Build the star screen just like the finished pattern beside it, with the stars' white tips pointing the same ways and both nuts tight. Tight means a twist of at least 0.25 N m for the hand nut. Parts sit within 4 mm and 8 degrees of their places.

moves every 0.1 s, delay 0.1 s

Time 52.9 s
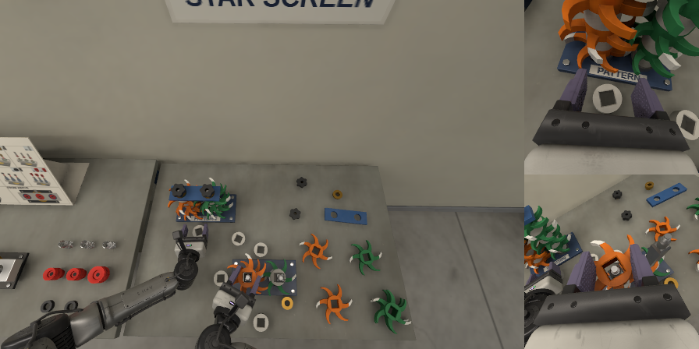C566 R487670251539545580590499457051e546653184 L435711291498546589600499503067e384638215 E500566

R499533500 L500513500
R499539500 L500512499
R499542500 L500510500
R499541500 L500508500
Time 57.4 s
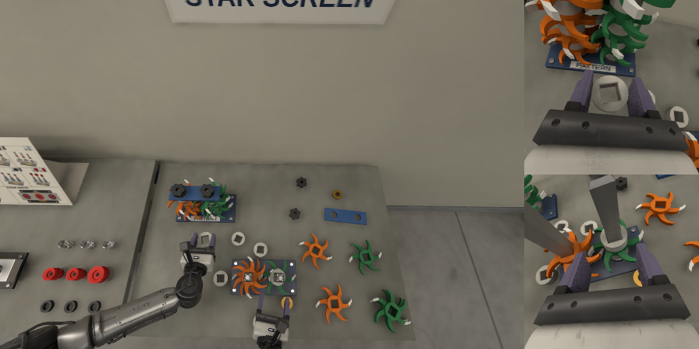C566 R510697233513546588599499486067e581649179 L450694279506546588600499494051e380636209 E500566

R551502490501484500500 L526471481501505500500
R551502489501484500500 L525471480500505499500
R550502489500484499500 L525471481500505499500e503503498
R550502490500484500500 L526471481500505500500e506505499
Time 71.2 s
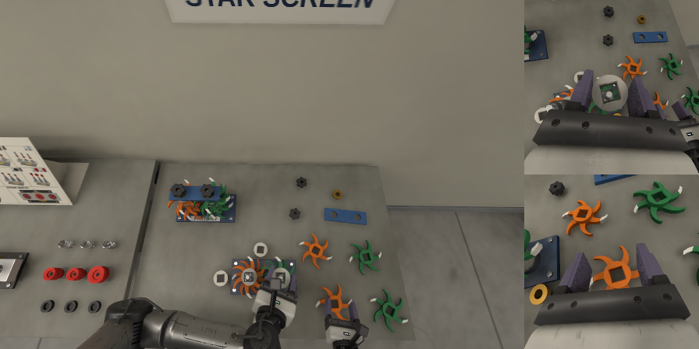C566 R561707230513545588599499486067e616631182 L512664251529559575594499465051e419653222 E500566

hold
L500502500
R500503499500499500500 L500511500
R499507499500498500500 L500521500
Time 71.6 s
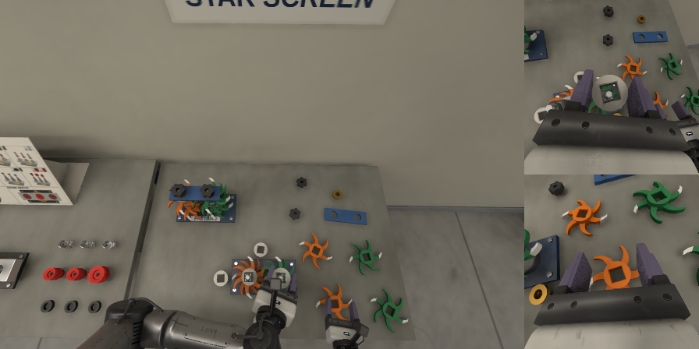C566 R561707230513545588599499486067e616631182 L512664251529559575594499465051e419653222 E500566

R499510500500497500500 L500525499
R500512501500496500500 L500525499e497499501
R500514500500496500500 L500529499
R500515500 L500533500
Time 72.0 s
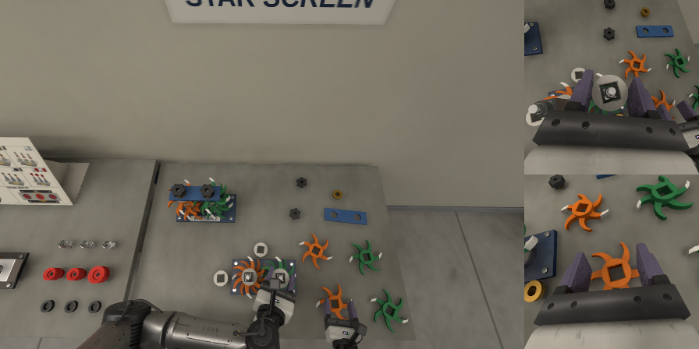C566 R561711230509545589600499491067e615632183 L512674250529559575594499465051e417652222 E500566

R499513500500499500500 L499535499
R499510500 L499533500
R500508500 L499526500
R500506500 L499517500
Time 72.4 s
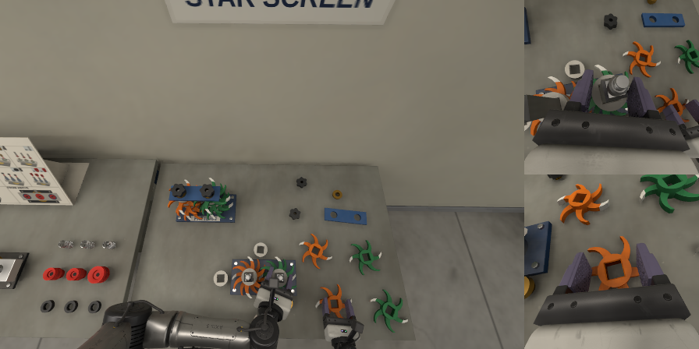C566 R561717230507545589600499493067e612635184 L512689251529559575594499465051e418653220 E500566

L499508500
hold
hold
L500500500500500500500
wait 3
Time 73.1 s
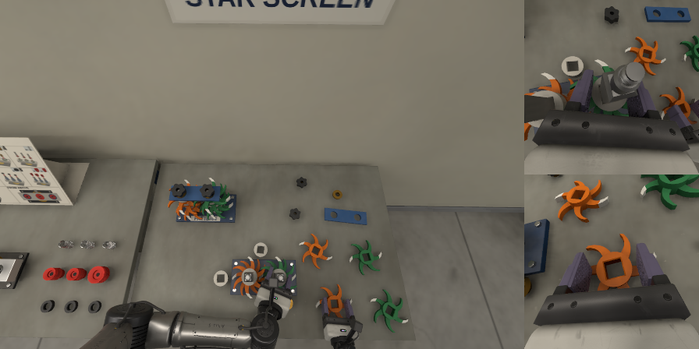C566 R561718230507545589600499493067e611635184 L512693251529559575593499465051e418653220 E500566

hold
hold
hold
hold
R500501500500500500477 L500500500500500500516
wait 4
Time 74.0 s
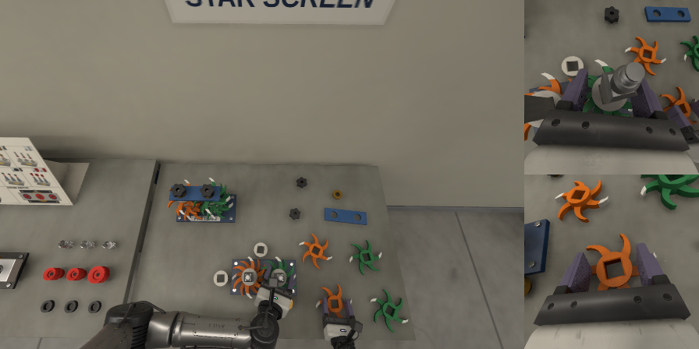C566 R561718230507545589600499493064e611635184 L512693251529559575594499465067e418653220 E500566

hold
hold
hold
R500501499499500500492
R499494499 L498497496
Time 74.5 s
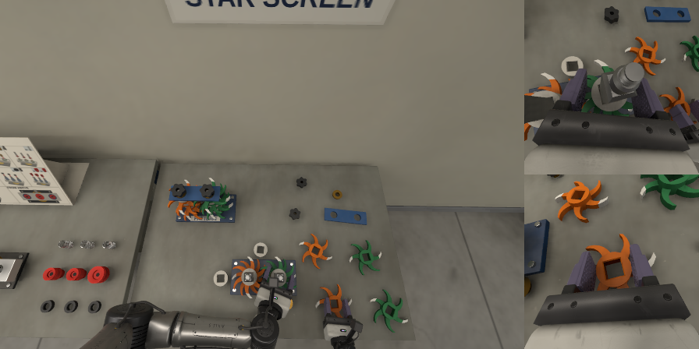C566 R561718230507545589600499493051e611635184 L512693251529559575593499465067e418653220 E500566

R497483499 L495493489
R490471499 L492487480
R479464499 L489481474
R469463499 L481485472500504500500
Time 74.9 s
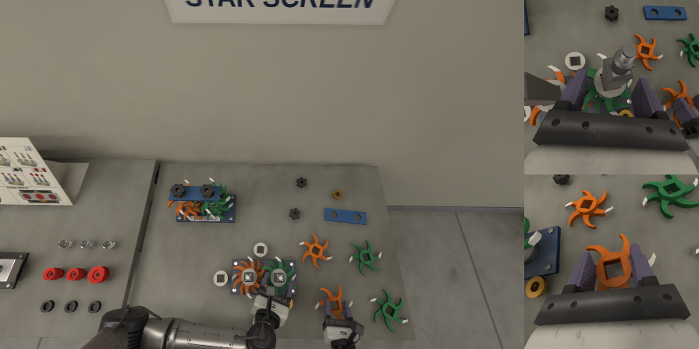C566 R558709230507546588600499493051e614633183 L510689244530559575593498464067e416653217 E500566

R464465499501501500500 L473496474501508499500
R461467499 L467506479502511498500
R461466499501501500500 L466512483503513498500
R462466498e481510492 L466516488503514498500e461479510
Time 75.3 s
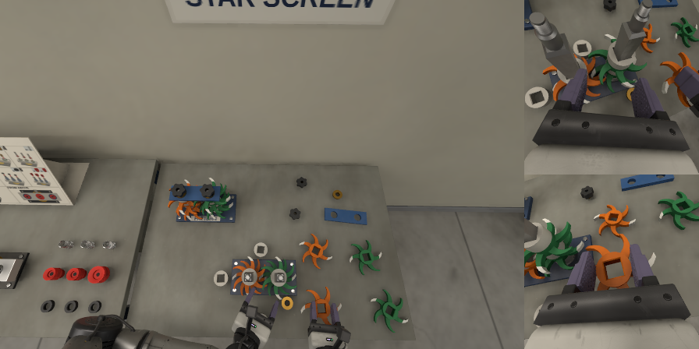C566 R542694229508546589600499492051e611633178 L498688234540557572588498453067e403648214 E500566

R463466499e479511493 L468517492502514498500
R463466500501501500500e475512490 L469517498502514498500
R462466498e471512488 L471516502502514498500
R461467498500501501500e467513489 L471516508502515498500
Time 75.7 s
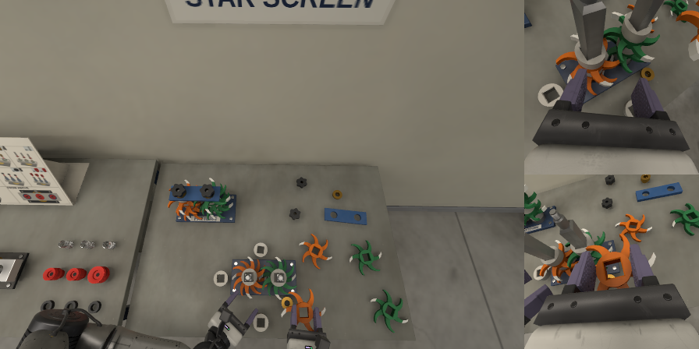C566 R525678228509545589600499490051e602638174 L484695231557553563576497435067e387639218 E500566

R461468501 L473516514502515498500
R461471507501501500500 L474516520502514498500
R460476513 L476516524502514498500
R461484523500501500500 L478515525502513499500
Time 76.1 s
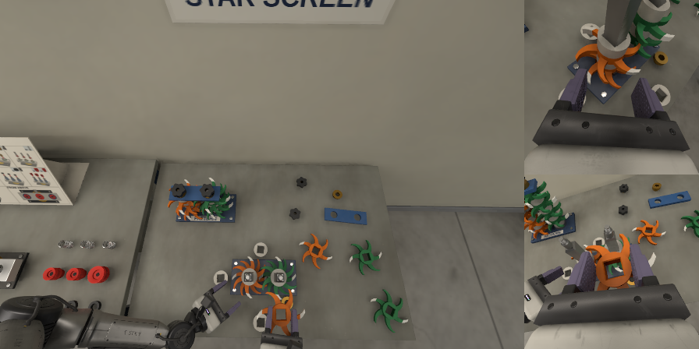C566 R508665230510545589599499489051e586644170 L472702237571549551559497420067e377630225 E500566

R464492532 L480513524502512499500
R469498535e462514523 L485510519501509499500
R473502535500501500500e468512525 L490507514500506499500
R479503530 L495504508500504499500
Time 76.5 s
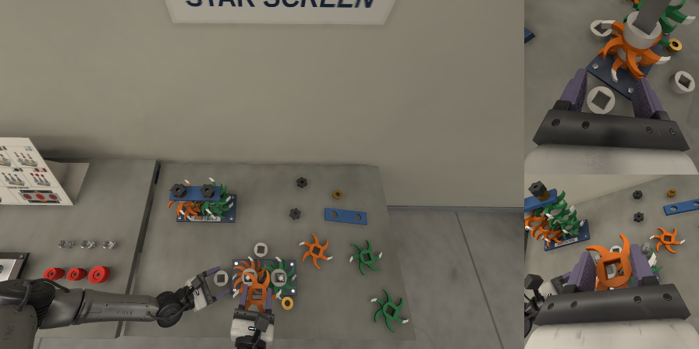C566 R492662243512545588599499488051e567650175 L464707247579547540546498411067e375625233 E500566

R485503521
R492502510
R498501503
hold
